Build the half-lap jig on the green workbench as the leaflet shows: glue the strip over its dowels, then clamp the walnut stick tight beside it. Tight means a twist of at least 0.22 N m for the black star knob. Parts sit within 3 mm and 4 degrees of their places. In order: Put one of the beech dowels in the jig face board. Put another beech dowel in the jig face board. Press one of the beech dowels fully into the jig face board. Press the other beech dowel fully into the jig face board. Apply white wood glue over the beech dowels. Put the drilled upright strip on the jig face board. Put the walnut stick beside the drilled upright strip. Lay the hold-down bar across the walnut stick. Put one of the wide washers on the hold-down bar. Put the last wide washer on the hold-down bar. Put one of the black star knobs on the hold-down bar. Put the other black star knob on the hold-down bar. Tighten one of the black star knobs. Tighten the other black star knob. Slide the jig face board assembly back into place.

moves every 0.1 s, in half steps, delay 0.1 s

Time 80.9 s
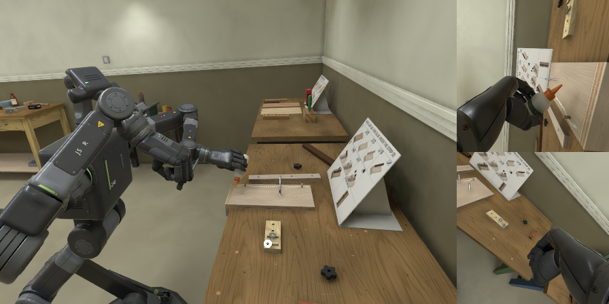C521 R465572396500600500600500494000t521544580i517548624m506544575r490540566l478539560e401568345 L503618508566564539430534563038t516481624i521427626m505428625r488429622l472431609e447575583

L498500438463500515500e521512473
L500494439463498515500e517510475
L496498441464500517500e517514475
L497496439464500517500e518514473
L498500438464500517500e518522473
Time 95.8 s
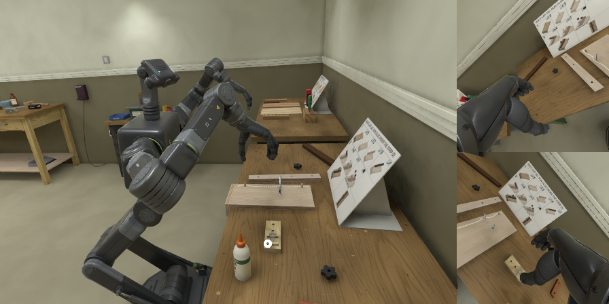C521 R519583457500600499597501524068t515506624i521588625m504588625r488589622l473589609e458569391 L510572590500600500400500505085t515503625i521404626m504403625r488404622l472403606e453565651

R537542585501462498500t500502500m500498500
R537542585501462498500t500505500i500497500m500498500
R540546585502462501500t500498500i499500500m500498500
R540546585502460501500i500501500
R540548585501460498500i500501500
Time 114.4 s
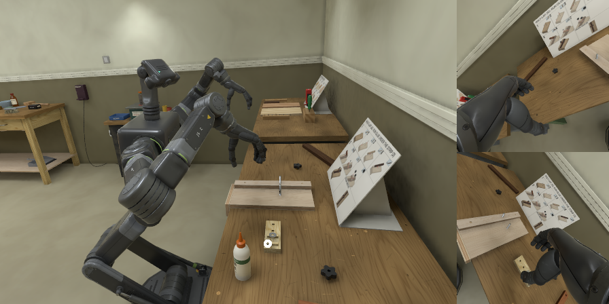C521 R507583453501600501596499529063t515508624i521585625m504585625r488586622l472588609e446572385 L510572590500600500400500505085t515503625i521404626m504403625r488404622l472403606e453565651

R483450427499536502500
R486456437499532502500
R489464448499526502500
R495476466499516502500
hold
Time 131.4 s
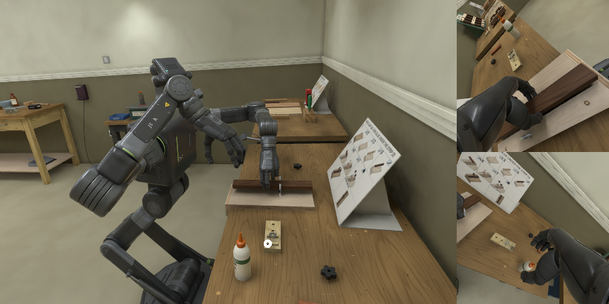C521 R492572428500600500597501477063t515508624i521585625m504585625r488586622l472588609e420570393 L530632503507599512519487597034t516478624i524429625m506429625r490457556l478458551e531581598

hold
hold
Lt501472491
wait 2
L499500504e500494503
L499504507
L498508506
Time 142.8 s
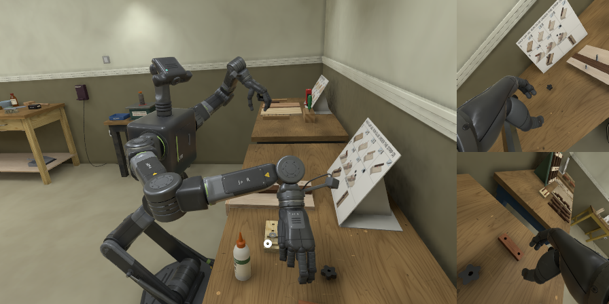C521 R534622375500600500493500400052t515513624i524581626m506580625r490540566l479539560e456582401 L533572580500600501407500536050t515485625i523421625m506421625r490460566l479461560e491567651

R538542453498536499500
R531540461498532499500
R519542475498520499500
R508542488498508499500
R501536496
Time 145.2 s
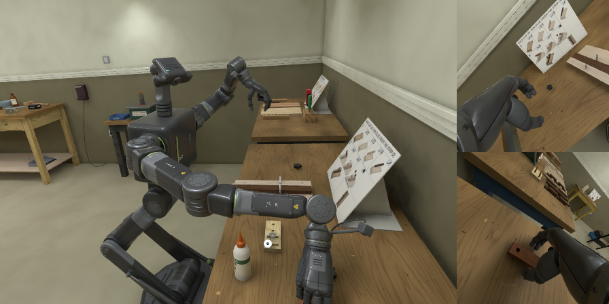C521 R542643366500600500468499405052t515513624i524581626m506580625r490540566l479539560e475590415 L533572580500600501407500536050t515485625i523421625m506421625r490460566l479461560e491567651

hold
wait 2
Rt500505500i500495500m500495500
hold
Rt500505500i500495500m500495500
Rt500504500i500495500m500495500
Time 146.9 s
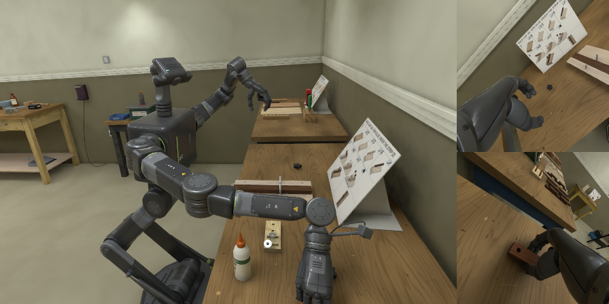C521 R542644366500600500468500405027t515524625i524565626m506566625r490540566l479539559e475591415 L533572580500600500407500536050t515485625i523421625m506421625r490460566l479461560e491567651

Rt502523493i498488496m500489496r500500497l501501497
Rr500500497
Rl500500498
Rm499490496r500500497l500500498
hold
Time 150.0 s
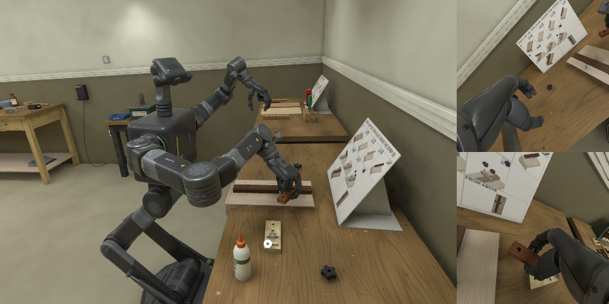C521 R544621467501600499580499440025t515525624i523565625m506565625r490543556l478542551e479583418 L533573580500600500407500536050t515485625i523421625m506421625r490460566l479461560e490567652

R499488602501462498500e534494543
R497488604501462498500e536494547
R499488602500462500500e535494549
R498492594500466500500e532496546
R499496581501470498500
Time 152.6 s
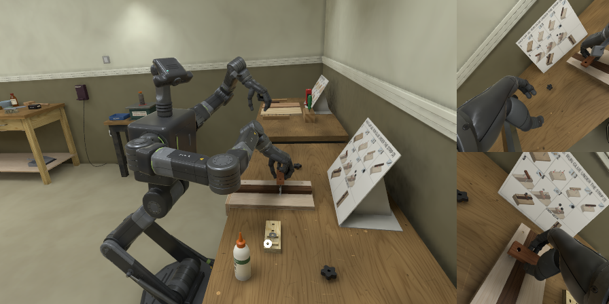C521 R545625503501600501598499482025t515525624i523565625m506565625r490543556l478542551e490585434 L533572580500600500407500536050t515485625i523421625m506421625r490460566l479461560e490566652

hold
R497502500
R496506499498502499500
R496510499
R498512499
R498516499
R498520499
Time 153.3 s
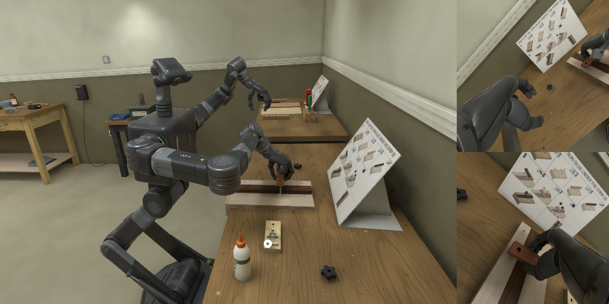C521 R545628503502600500598498481025t515525624i523565625m506565625r490543556l478542551e490587434 L533572580500600500407500536050t515485625i523421625m506421625r490460566l479461560e490566652

R498522499
R498522499
R500518497
R498516496
R497508497
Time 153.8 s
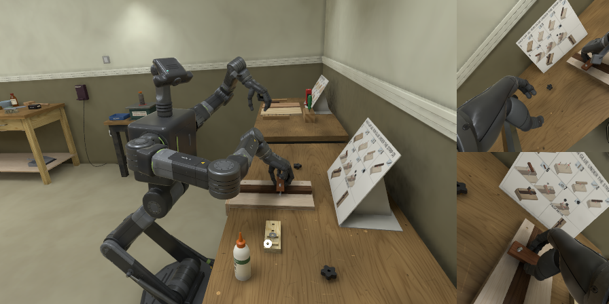C521 R545634503502600500598498481025t515525624i523565625m506565625r490543556l478542551e490591434 L533572580500600500407500536050t515485625i523421625m506421625r490460566l479461560e490566652

hold
hold
Rt500511497i500494498m500495498
Rt500501500i500499500m500499500
R498498499t500499500i500501500m500501500
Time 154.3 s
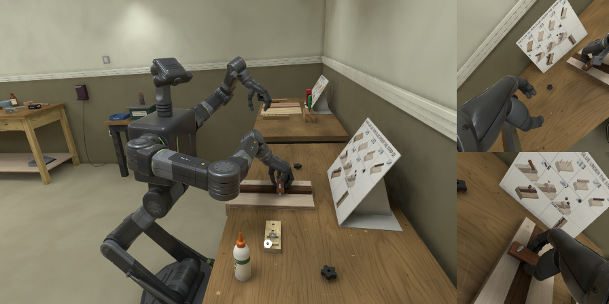C521 R545635503502600500598498481026t515524624i524565625m506565625r490543556l478542551e490591434 L533572580500600500407500536050t515485625i523421625m506421625r490460566l479461560e490566652

Rt500499500i499502500m500502500
Rt500499500i500502500m500502500
Rt500498500i500503500m500503500
Rt500492500i500509500m500509500r500498504l500499503
Rt500491500i500509500m500509500
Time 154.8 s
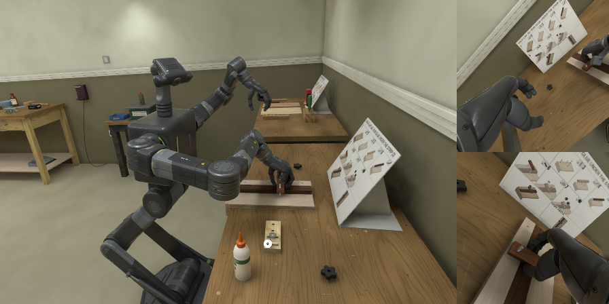C521 R545635503502600500598498481032t515522624i524568625m506569625r490543556l478542551e490591434 L533572580500600500407500536050t515485625i523421625m506421625r490460566l479461560e490566652

Rt500494500i500507500r500498507l501498506
Rt500498500r500500504
Rr500500504l500500503
Rr500500502l500500502
Rr500500502l500500502
Rr500500502
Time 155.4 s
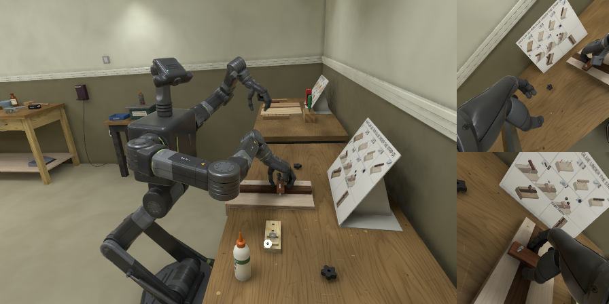C521 R545635503502600500598498481047t515515625i524577626m506577625r490541564l478539558e490591434 L533572580500600500407500536050t515485625i523421625m506421625r490460566l479461560e490566652

hold
Rr500499501
R498490499e501488498
R497476500
R497462500t500501500
R497454500
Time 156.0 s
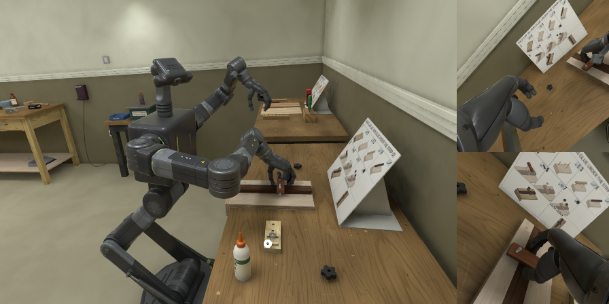C521 R545631503502600500598498481047t515515625i524577626m506577625r490540566l479539559e490588434 L533572580500600500407500536050t515485625i523421625m506421625r490460566l479461560e490567652

R498454499
R498462499t500501500
R497472497
hold
hold
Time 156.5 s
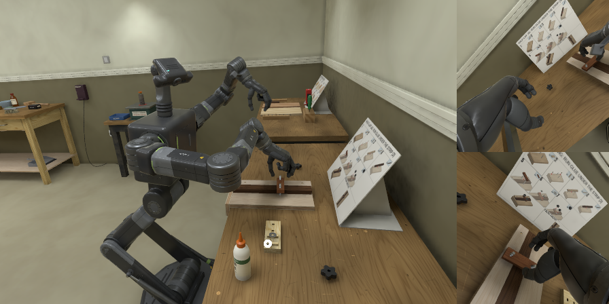C521 R545623503502600500598498481046t515516625i524577626m506577625r490540566l479539559e491584434 L533572580500600500407500536050t515485625i523421625m506421625r490460566l479461560e490567652

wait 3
Rt500497501i499505501m500496498
Rt500489501i497514501m499480487
Rt500479500i495521500m499472471
Rt500476498i494519499m500473458
Rt500482497i494515497m501487464
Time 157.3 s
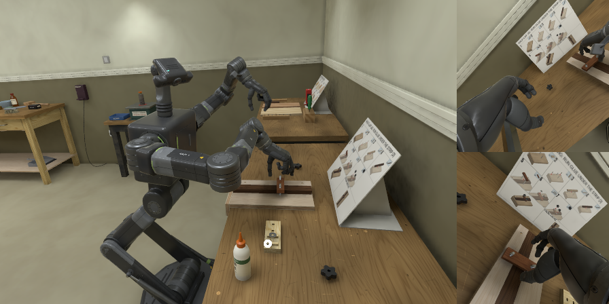C521 R545623503502600500598498481062t515496625i519598626m505548596r490540566l479539559e491584434 L533572580500600500407500536050t515485625i523421625m506421625r490460566l479461560e490567652

Rm501495479
hold
hold
R493500478t500508502i500497501m500500499
R487502451t500513502i500492502
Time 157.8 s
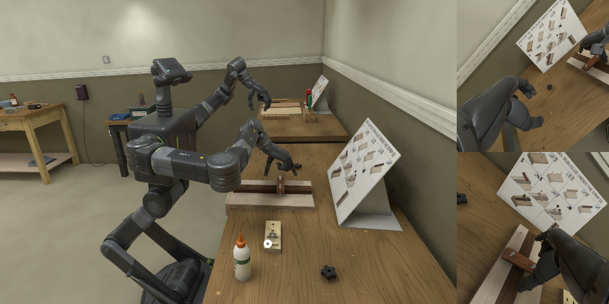C521 R545623502502600500598498481070t515489623i515605624m506543575r490540566l479539559e490584433 L533572580500600500407500536050t515485625i523421625m506421625r490460566l479461560e490567652

R479506424t500515500i500489501e456502435
R475508404t500512496i500488500e442502423
R474508393t500509491i500489494e432504417
R472510391t501512483i500488486e423508420
R472508391500500503500t501509486i501488483e418504426
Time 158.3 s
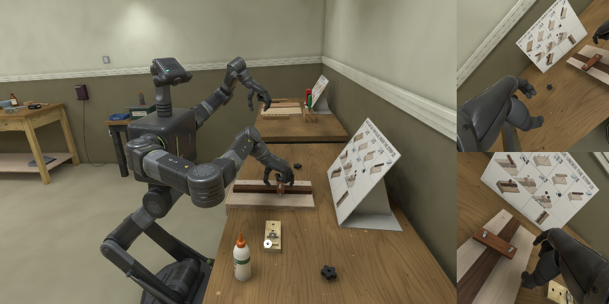C521 R539626478502600500598498481039t516510616i515584619m506543574r490540566l479539559e474586414 L533572580500600500407500536050t515485625i523421625m506421625r490460566l479461560e490567652

R471506390t501511490i501490488e410502430
R468508390t501511497i502490495e406504437
R467504392t501507499i501495499e404502443
R467506392t500501499i500498499m500500499r500500499e403498453
R468504393t499497500i500498500m500501500r500500501
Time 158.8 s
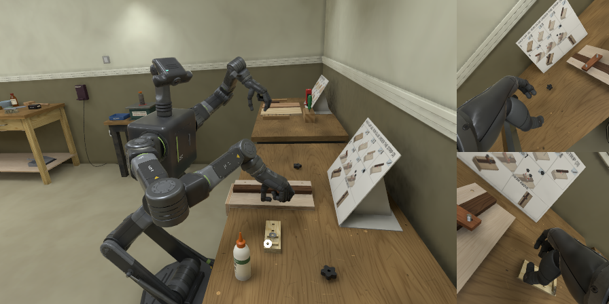C521 R531628450501600500598499481020t517523606i517572607m506543574r490540566l479539559e450586399 L533572580500600500407500536050t515485625i523421625m506421625r490460566l479461560e490567652

R470502394t500499500i500496500m500501500
R470508403500500503500t500502501m500500501r500500501
R480518435t501504500
R491532468t500501500m500499500
R496536489t500503499i500497499m500500498r500500498l500500499
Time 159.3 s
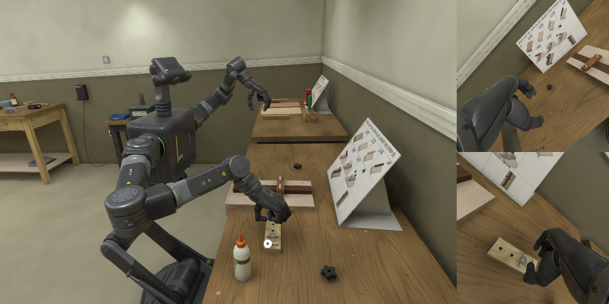C521 R525631431500600500598500481017t517524606i517568607m506544575r490540567l479539559e434586394 L533572580500600500407500536050t515485625i523421625m506421625r490460566l479461560e490566652

R498530496t500501500i500500501m500500499r500500499l500500501
R498516499t500502500i500498500r500500499l501500500
Ri500501500m500500501r500500501l501500501
hold
Ri500501500
hold
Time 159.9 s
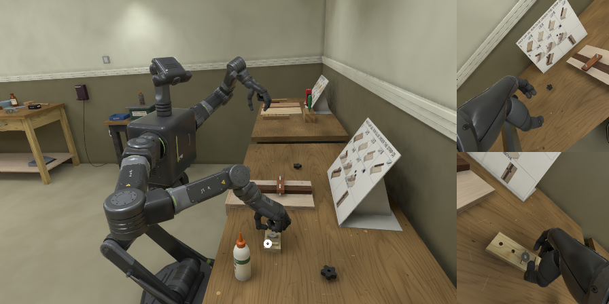C521 R525636430500600500598500481014t517527606i517568607m506543574r490540566l479539560e432588394 L533572580500600500407500536050t515485625i523421625m506421625r490460566l479461560e490566652

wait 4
R503500500
hold
hold
hold
R500510503
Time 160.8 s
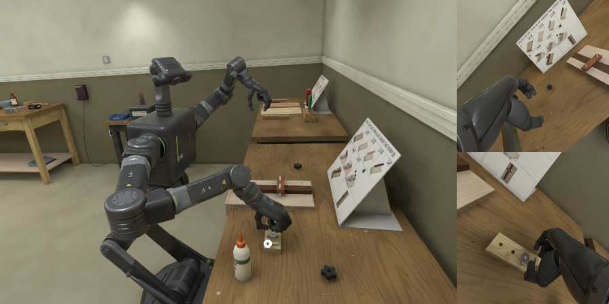C521 R525636430500600500598500481014t517527606i517568607m506543574r490540566l479539560e433588394 L533572580500600500407500536050t515485625i523421625m506421625r490460566l479461560e490566652

R502520507500498500500
R502526507
R500526503
R499522502
R500514500
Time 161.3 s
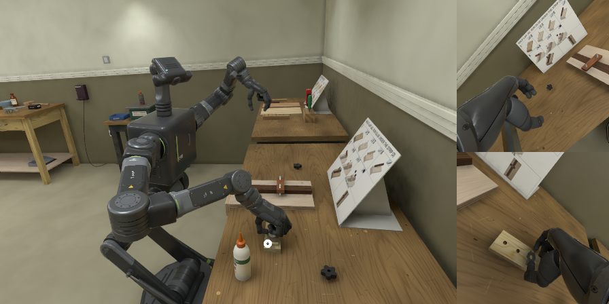C521 R525642431500600500598500482014t517527606i517568607m506543574r490540566l479539560e434590394 L533572580500600500407500536050t515485625i523421625m506421625r490460566l479461560e490566652

R500508500
R498504499
Rt501500501
hold
hold
Rt501504501
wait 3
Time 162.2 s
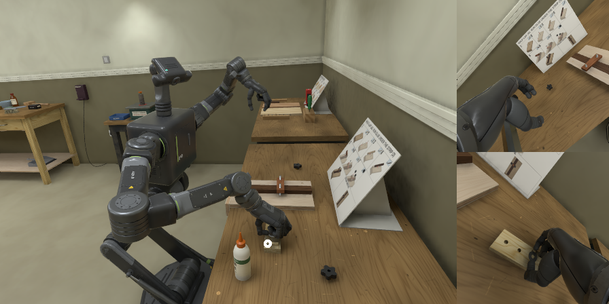C521 R525642431500600500598500482012t517529606i517568608m506543574r490540566l479539560e434590394 L533572580500600500407500536050t515485625i523421625m506421625r490460566l479461560e490566652

hold
hold
Rt500499500i500498500m500500499r500500499l500500499
Rt500501499i500496499m500500497r500500497l500500497
hold
Ri501496499m500500497r500500497
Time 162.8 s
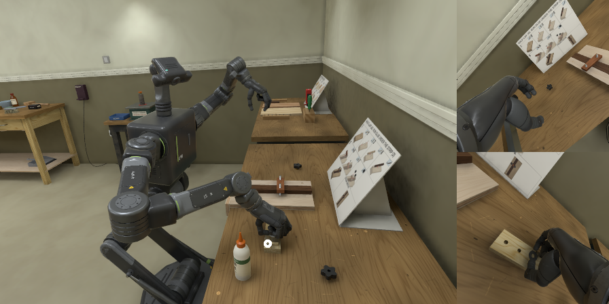C521 R526643431500600500598500482010t517530605i517567607m506543572r490540564l479540557e434590394 L533572580500600500407500536050t515485625i523421625m506421625r490460566l479461560e490566652

Rt500502500m500500497r500500497l500500498
R497502500500500500500m500500497l500500498
Rm500500497r500500497l500500498
Ri500496499m500500497r500500497l500501498
Rm500500497r500501498l500501498
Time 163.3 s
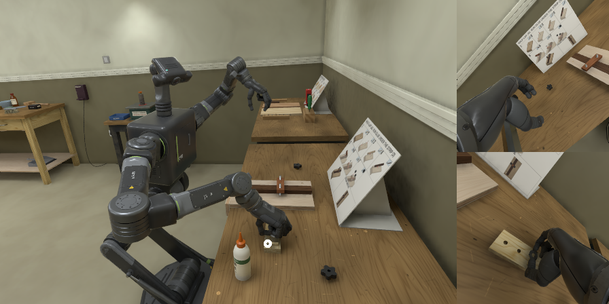C521 R526643431500600500598500482009t517531605i518566607m506544567r490540560l479540554e434590394 L533572580500600500407500536050t515485625i523421625m506421625r490460566l479461560e490566652

Rt501501500r500501498l500501498
Rm500501498
R496500499r500501499
R496494499
R496486499
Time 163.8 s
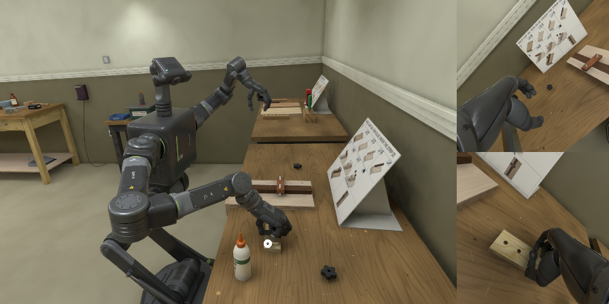C521 R526643431500600500598500482009t518531606i517566607m506545564r490541558l478541553e434590394 L533572580500600500407500536050t515485625i523421625m506421625r490460566l479461560e490566652

R497480500t500503499r499501499
R499484502
R500492500
hold
hold
R500494500
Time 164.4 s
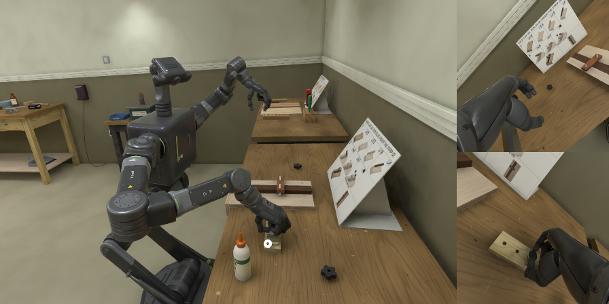C521 R525640431500600500598500482010t518531606i518565607m506545564r490542557l478541552e433590394 L533572580500600500407500536050t515485625i523421625m506421625r490460566l479461560e490566652

R499478502
R501458508e507482498
R508446531500502500500
R514446557500506500500
R521462579500508500500
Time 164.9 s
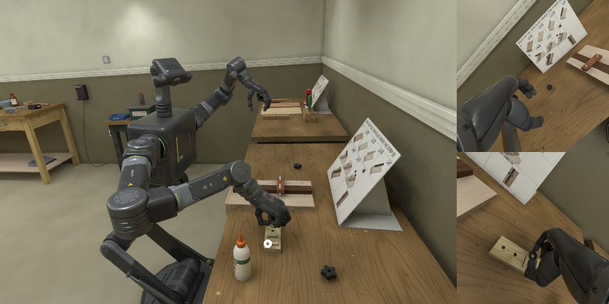C521 R526631435500600500598500481010t518531606i518565607m506545564r490542557l478541552e439586395 L533572580500600500407500536050t515485625i523421625m506421625r490460566l479461560e490567652

R525480593500508500500
R526490602500508500500
R524494603500510500500e598496548
R526494604500510500500e599494557
R527490603500508500500e598494567
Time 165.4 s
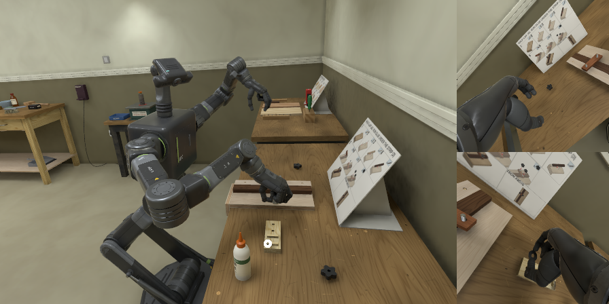C521 R533627460500600500596500473009t518531606i518565607m506545564r490542557l478541552e463586405 L533572580500600501407500536050t515485625i523421625m506421625r490460566l479461560e490566652

R524490603500508500500e593496573
R524488600500508500500e588494579
R524488603500508500500e581492586
R526488604500510500500e575492594
R523490602500510500500e567492597
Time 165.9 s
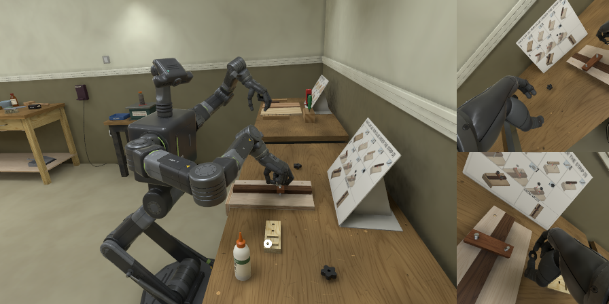C521 R540625487500600500594500465009t518531606i518565607m506545564r490542557l478541552e485584426 L533572580500600500407500536050t515485625i523421625m506421625r490460566l479461560e490566652

R521494601500508500500t499504498i500497500e558494598
R518494589501508498500e546494590
R515494574501506498500
R509508545
R504522517i501496498
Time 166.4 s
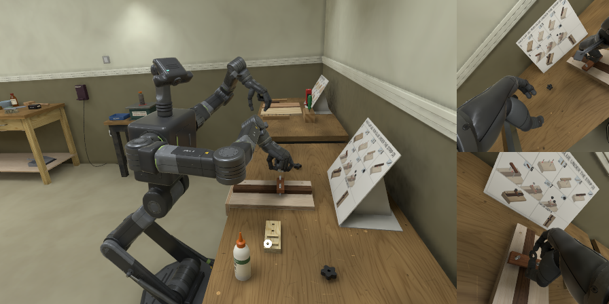C521 R546624510500600500591500459009t517531606i517565608m506545564r490542557l478541552e496584447 L533572580500600500407500536050t515485625i523421625m506421625r490460566l479461560e490566651

R500528500
R498524496
R498512499
hold
R497498500
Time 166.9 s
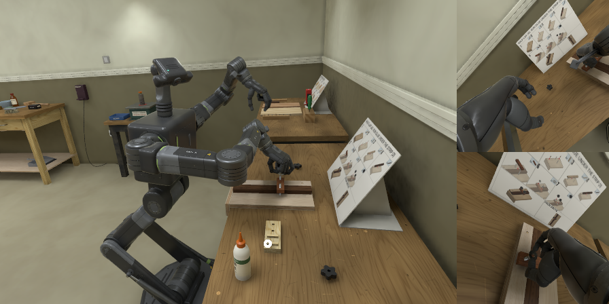C521 R546629511500600500591500459009t517531606i518565608m506545564r490542557l478541552e496587447 L533572580500600500407500536050t515485625i523421625m506421625r490460566l479461560e490566652

R496498499500502500500
R497498497
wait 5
R497498497
hold
hold
hold
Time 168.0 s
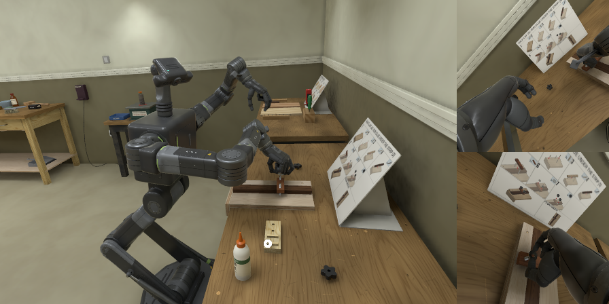C521 R546629511500600500591500458009t517531606i518565608m506545564r490542557l478541552e496587447 L533572580500600500407500536050t515485625i523421625m506421625r490460566l479461560e490566652

R494504500
R493508502
R493506502
hold
hold
R498498499
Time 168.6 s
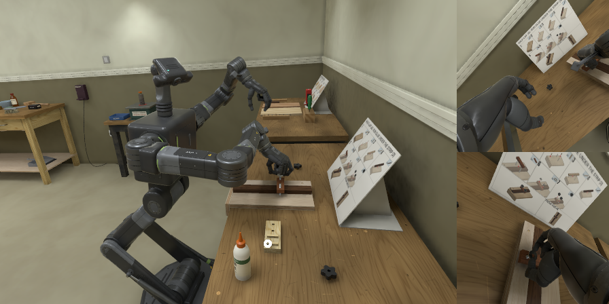C521 R546631512500600500591500458009t517531606i518565608m506545564r490542557l478541552e496588447 L533572580500600500407500536050t515485625i523421625m506421625r490460566l479461560e490566652

hold
hold
hold
R500498500
R502500501
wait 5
Rt501504499
hold
hold
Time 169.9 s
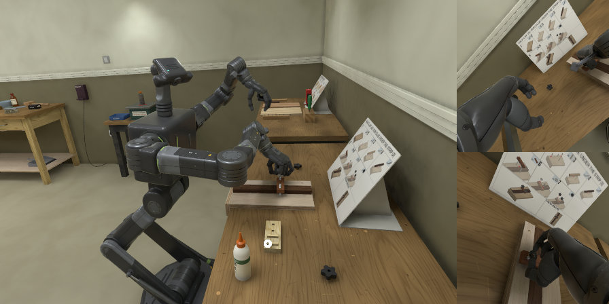C521 R546631512500600500591500458009t517531606i518565608m506545564r490542557l478541552e496588448 L533572580500600500407500536050t515485625i523421625m506421625r490460566l479461560e490566652

R497500497
R497504497
R496506499
R497508500
R498510499
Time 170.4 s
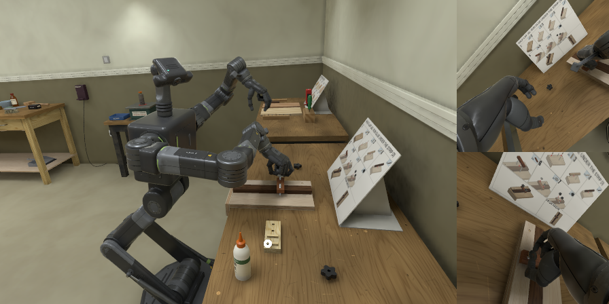C521 R546632512500600500591500458009t517531606i518565608m506545564r490542557l478541552e496588447 L533572580500600500407500536050t515485625i523421625m506421625r490460566l479461560e490566652

R498512499
R497514497
R497514497
R498508499
R498502499
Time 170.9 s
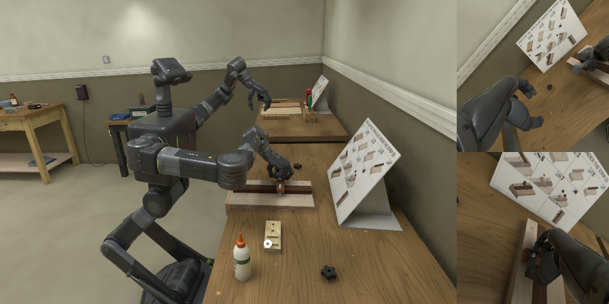C521 R546636512500600500591500458009t517531606i518565608m506545564r490542557l478541552e496591447 L533572580500600500407500536050t515485625i523421625m506421625r490460566l479461560e490566652

hold
hold
Rt500502499i500498499
Rt500501500i500500501
Rt500499500i500501500
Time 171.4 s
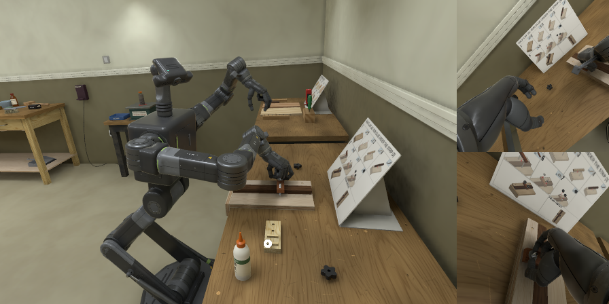C521 R546636512500600500591500458009t517531606i518565607m506545564r490542557l478541552e496591447 L533572580500600500407500536050t515485625i523421625m506421625r490460566l479461560e490566652

Rt500498500i500502500
Rt500497500i500503500
Rt500496501i500504500
Rt499495502i499505501
Rt499497500i499505501
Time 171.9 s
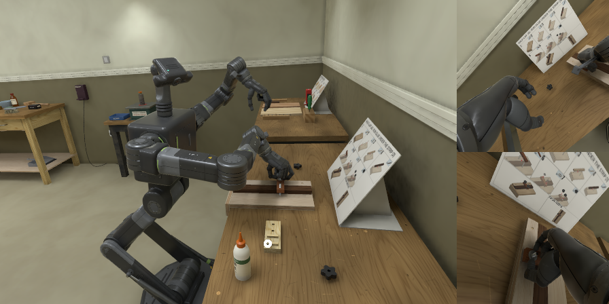C521 R546636512500600500591500458014t517528607i518568607m506545564r490542557l478541552e496591447 L533572580500600500407500536050t515485625i523421625m506421625r490460566l479461560e490566652

Rt500499499
Rt500500499i500501500m500500501r500500501
Rt500499500i500498500m500499505r500500502l500500502
Rm500500506r500498506l500499503
Rm500500506
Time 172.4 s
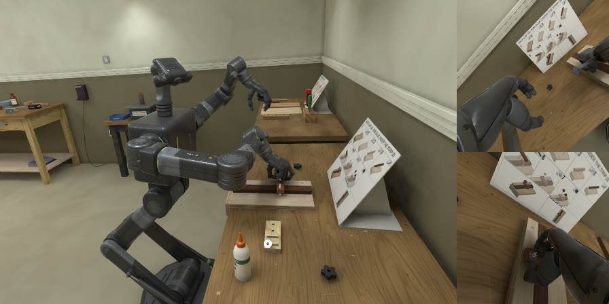C521 R546636512500600500591500458018t517525606i517570607m506544567r490542559l478541553e496591447 L533572580500600500407500536050t515485625i523421625m506421625r490460566l479461560e490566652

Rm500500505r500500504
R498486499r500500502l500500502
R498466499r500500502
R498446499e504466501
R498434499r500500502l501500502e503458503
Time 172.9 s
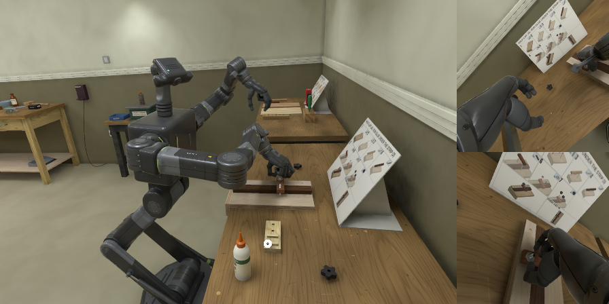C521 R546630512500600500591500458017t517525607i517569608m506544573r490540565l478540557e496587447 L533572580500600500407500536050t515485625i523421625m506421625r490460566l479461560e490566651

R498434499m500500501e503454503
R498444499e500448503
R498462499e500456503
R498478499l500499501
hold
